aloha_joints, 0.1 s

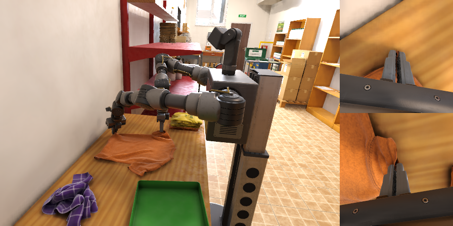R joints 104 23 -119 132 -64 -6 14, 384 -178 849, 0 0 -100, 0 -100 0, 3. L joints 88 -22 -128 33 -40 21 -62, 681 -135 823, 29 -30 -91, -71 -71 1, 5. Torso joints 683. Base. Camera 209 978 1414, 10 -93 -36, -99 -12 4
[1.543, -0.385, -2.233, 0.577, -0.707, 0.361, -1.080, 0.05, 1.810, 0.403, -2.078, 2.305, -1.116, -0.105, 0.251, 0.03, 0.683, 0.000, 0.000, 0.000]

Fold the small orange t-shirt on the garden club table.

[1.573, -0.359, -2.193, 0.628, -0.736, 0.333, -1.044, 0.06, 1.878, 0.386, -2.030, 2.381, -1.127, -0.038, 0.349, 0.00, 0.683, 0.000, 0.000, 0.000]
